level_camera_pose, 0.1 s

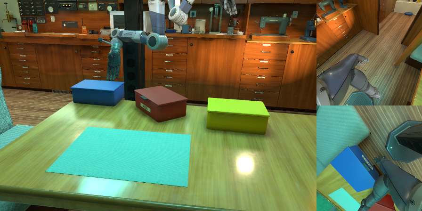R -281 318 1401, -2 30 -95, -15 94 30, 96, tips 15 -36 106, 21 130 107, 4 130 108, -13 131 104, -31 125 83. L 421 0 1550, 15 89 -43, -69 -21 -69, 96, tips 15 12 123, 21 -106 124, 4 -106 125, -13 -107 122, -28 -104 102. Camera 1194, 0 36 93, 100 -1 0
R430580600498530405485594530096t500500500i500500500m500500500r500500500l500500500 L605500637515589457431479431096t500500500i500500500m500500500r500500500l500500500

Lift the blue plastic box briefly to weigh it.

R431590595486518403486597520096t499500501
